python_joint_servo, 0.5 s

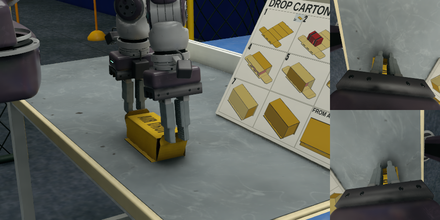R joints -15 58 -12 129 -43 9 -29, 380 -131 60, -1 -11 -99, -100 5 0, 17. L joints -23 47 11 111 -24 14 -46, 389 72 59, 0 11 -99, 100 -5 0, 17. Torso joints 777. Base. Camera -74 -965 416, 44 84 -31, 88 -47 -3
right.servo_j([-0.254, 1.013, -0.213, 2.258, -0.753, 0.157, -0.513])
right.gripper.move(0.017)
left.servo_j([-0.407, 0.826, 0.197, 1.929, -0.417, 0.249, -0.810])
left.gripper.move(0.017)
torso.move(0.777)
base.move(0.000, 0.000, 0.000)

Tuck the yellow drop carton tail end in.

right.servo_j([-0.265, 1.009, -0.215, 2.256, -0.730, 0.175, -0.527])
left.servo_j([-0.418, 0.815, 0.199, 1.931, -0.430, 0.259, -0.787])
